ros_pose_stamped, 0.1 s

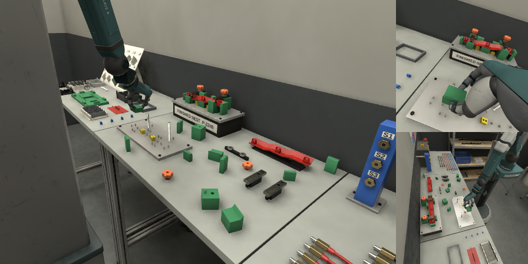R 340 -482 114, 43 2 -90, -10 -99 -8, 17, tips 15 24 124, 15 69 125, 7 44 63. Base. Camera -532 -35 445, 68 -60 -42, -65 -76 3
pose: {position: {x: 0.3396, y: -0.4817, z: 0.1136}, orientation: {x: -0.973, y: 0.057, z: -0.222, w: 0.026}}
gripper: {position: 0.0172}
thumb: {thumb_x: 0.0155, thumb_y: 0.0243, thumb_z: 0.1242}
index: {index_x: 0.0148, index_y: 0.0686, index_z: 0.1250}
middle: {middle_x: 0.0066, middle_y: 0.0444, middle_z: 0.0632}
base: {forward: 0.0000, left: 0.0000, turn_left: 0.000}

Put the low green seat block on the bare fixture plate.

pose: {position: {x: 0.3400, y: -0.4821, z: 0.1132}, orientation: {x: -0.973, y: 0.058, z: -0.221, w: 0.026}}
gripper: {position: 0.0017}
thumb: {thumb_x: 0.0165, thumb_y: 0.0430, thumb_z: 0.1192}
index: {index_x: 0.0176, index_y: 0.0504, index_z: 0.1199}
base: {forward: 0.0209, left: 0.0000, turn_left: 0.003}
